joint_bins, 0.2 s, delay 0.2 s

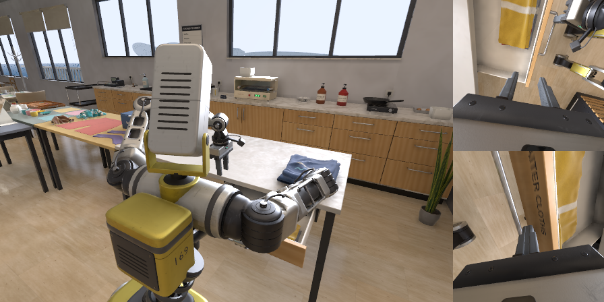R joints 90 19 -130 131 -147 80 40, 338 -80 768, 54 0 -84, 84 0 54, 0. L joints 128 29 -111 108 -63 77 -19, 397 83 1017, 9 -2 -100, -100 1 -9, 42. Torso joints 352. Base. Camera -350 -357 1448, 81 46 -37, 49 -87 1

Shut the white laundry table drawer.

128 128 128 128 128 128 128 0 128 128 128 128 128 128 128 97 128 128 128 128
